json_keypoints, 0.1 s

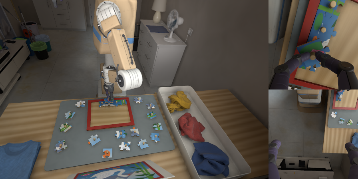R 279 54 616, 0 0 -100, 0 100 0, 126, tips 0 -74 146, 0 74 147. L 36 282 78, 1 0 -100, -38 93 0, 7, tips 0 11 146, 0 -12 146. Base. Camera 59 970 805, -21 -71 -68, -98 19 10
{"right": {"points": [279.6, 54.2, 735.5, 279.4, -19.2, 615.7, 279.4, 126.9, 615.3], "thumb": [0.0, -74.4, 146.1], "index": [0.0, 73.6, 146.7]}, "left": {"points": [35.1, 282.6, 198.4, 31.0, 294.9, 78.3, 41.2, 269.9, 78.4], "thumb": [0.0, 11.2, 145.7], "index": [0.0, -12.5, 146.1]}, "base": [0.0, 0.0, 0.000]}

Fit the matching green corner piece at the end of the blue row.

{"right": {"points": [279.3, 54.0, 735.6, 279.2, -19.2, 615.7, 279.2, 126.9, 615.5]}, "left": {"points": [55.1, 284.8, 197.0, 49.8, 292.5, 77.0, 60.4, 275.5, 77.1], "thumb": [0.0, 4.2, 142.7], "index": [0.0, -2.5, 142.1]}}
